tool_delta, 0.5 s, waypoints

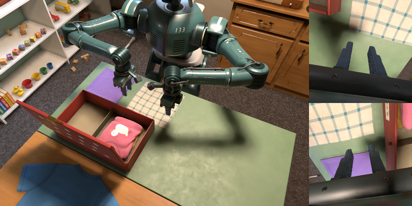R -138 833 716, 0 100 1, -46 1 -89, 32. L 59 835 606, 0 100 0, 45 0 89, 32. Base. Camera 946, -1 79 61, 100 1 0

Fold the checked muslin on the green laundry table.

R511444543499500502500 L511560542500500502500
